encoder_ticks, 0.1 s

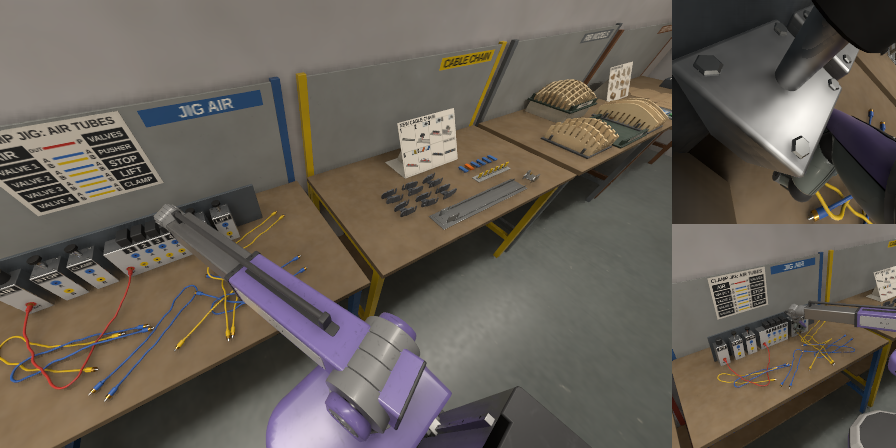R joints -12 83 307 -19 -89 112, 827 116 38, 6 29 -95, -13 -95 -30, 0, tips 16 36 105, 19 57 103, 7 32 70, -8 29 64, -17 31 56. Torso joints 708. Base. Camera 15 120 838, 51 -45 -73, -66 -75 0
1910,2992,307,1835,1036,3318,0,16,36,105,19,57,103,7,32,70,-8,29,64,-17,31,56,708,0,0,2048

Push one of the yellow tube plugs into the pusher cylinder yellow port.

1910,2991,303,1826,1061,3310,0,19,51,95,23,42,92,7,32,70,-8,29,64,-17,31,57,708,0,0,2048
